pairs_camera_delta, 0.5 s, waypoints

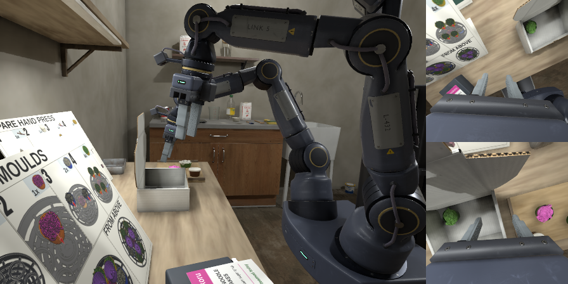R -171 52 1015, -29 94 17, 3 -17 99, 69. L -58 -22 611, -19 95 23, 40 -14 91, 40. Base. Camera 346, 3 -98 -17

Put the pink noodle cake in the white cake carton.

R: position x=+7 y=-12 z=+136 rotation rx=+0.0 ry=+8.5 rz=+1.6 grip=+1 | L: position x=+0 y=+0 z=+0 rotation rx=-0.1 ry=+0.0 rz=+0.0
